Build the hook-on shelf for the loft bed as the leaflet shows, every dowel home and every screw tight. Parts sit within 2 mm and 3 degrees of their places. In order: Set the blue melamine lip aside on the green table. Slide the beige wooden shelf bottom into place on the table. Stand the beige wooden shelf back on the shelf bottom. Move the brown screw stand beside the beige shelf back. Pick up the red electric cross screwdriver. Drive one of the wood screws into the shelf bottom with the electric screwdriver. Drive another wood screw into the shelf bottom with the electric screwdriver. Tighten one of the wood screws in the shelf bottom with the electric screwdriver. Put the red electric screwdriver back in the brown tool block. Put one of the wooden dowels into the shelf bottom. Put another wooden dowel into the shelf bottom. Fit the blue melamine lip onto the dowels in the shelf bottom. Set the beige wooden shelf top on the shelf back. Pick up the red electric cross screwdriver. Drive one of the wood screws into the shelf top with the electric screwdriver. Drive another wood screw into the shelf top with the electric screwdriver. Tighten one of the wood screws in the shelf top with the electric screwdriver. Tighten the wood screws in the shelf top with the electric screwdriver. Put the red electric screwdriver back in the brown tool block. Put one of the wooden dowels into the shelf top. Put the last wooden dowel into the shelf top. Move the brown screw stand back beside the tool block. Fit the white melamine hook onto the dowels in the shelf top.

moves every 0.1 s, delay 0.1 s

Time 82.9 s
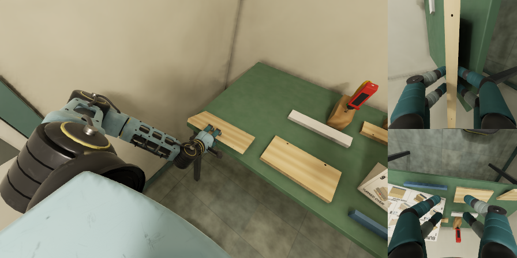C553 R607595254519594528416500554041t519472631i519528631m481528631r481472631e608561165 L522654359552549570470587461010t519512629i519485630m481485631r481512631e429587329 E542552

L512475515482500513500
L512476516482500513500
L513477518482500513500
L514478519482500513500
L515479520483500513500
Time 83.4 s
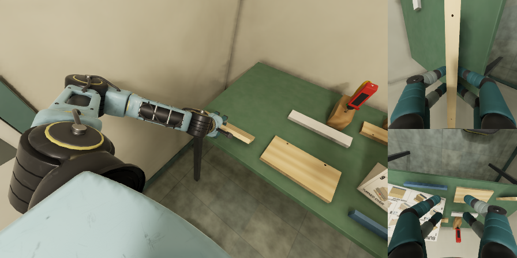C553 R607595254519594528416500554041t519472631i519528631m481528631r481472631e608561165 L526645364541574554455568442010t519512629i519485630m481485631r481512631e432579334 E542552

L516480520483500513500
L516481521483500513500
L516481521482500512500
L516480522482500512500
L517479523483500512500
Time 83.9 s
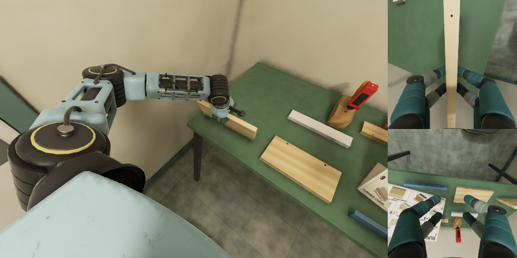C553 R607595254519594528416500554041t519472631i519528631m481528631r481472631e608561165 L533638373525591533444541428010t519512629i519485630m481485631r481512631e445576339 E542552

L518478523483500513500t500469479i500547459
L518476523484500512500
L516470520485500512500
L514464517487499510500
L509458510491499507500
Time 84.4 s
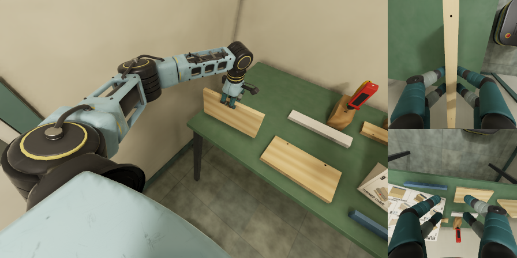C553 R607595254519594528416500554041t519472631i519528631m481528631r481472631e607561165 L540630382507599508439511421010t519512629i519485630m481485631r481512631e469572340 E542552

L504456505495500504500
L500459501499500502500
L499466500
L498478499
hold
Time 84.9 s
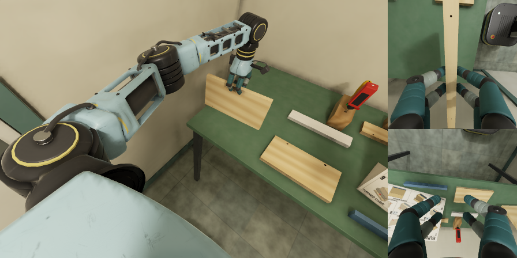C553 R606595254519594528416500554041t519472631i519528631m481528631r481472631e607560164 L542614385500600499439500421010t519512629i519485630m481485631r481512631e481564339 E542552

hold
hold
hold
hold
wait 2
L498497497
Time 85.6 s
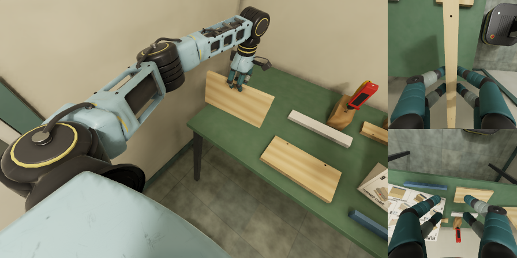C553 R607595254518594528416500554041t519472631i519528631m481528631r481472631e607560164 L542612385500600500439500421010t519512629i519485630m481485631r481512631e481563339 E542552

hold
hold
hold
hold
L499498497500505500500t500470480m500548455e502497500
L499499496500510500500
